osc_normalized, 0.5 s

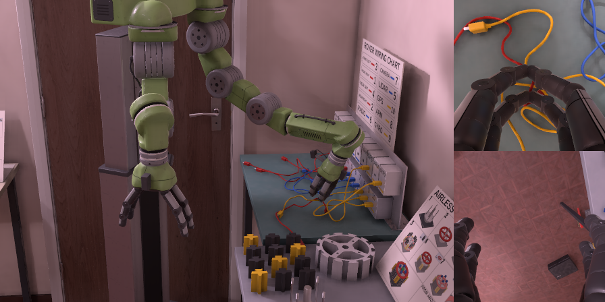R 297 -618 297, 0 0 -100, 100 7 0, 126, tips 18 -74 147, 18 74 147, -18 74 147, -18 -74 147. L 518 118 74, -35 11 -93, 29 96 0, 0, tips 18 2 147, 18 -7 148, -18 -3 147, -18 5 146. Base. Camera 847 -1629 918, -33 87 -37, 93 36 1

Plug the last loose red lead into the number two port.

[0.000, 0.000, 0.000, 0.000, 0.000, 0.000, -1.00, 0.000, 0.000, 0.000, 0.000, 0.000, 0.000, 0.000, 0.000, 0.000, 0.000, 0.000, 0.000, -0.011, -0.049, 0.127, -0.044, -0.142, -0.047, 1.00, 0.000, 0.000, 0.000, 0.000, 0.000, 0.000, 0.000, 0.000, 0.000, 0.000, 0.000, 0.000, 0.000, 0.000, 0.000]
